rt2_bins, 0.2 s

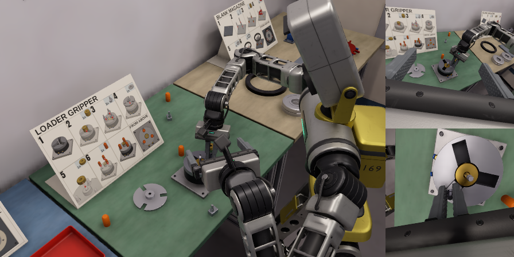R 376 -90 92, 3 22 -98, 99 -12 0, 11. L 342 223 423, 37 -88 -30, -92 -40 5, 110. Base. Camera 306 822 990, 11 -76 -64, -99 -13 -1

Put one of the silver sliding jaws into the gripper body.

0 128 128 127 128 128 128 204 128 128 128 128 128 128 0 128 128 128
